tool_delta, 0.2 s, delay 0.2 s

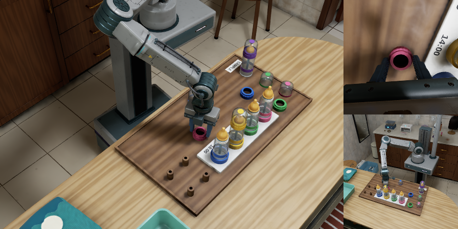R 116 1220 984, 0 100 0, 92 0 -39, 50. Base. Camera 1260, 1 76 65, 100 -1 0

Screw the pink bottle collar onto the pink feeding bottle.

R500500500500500500483 B500500500
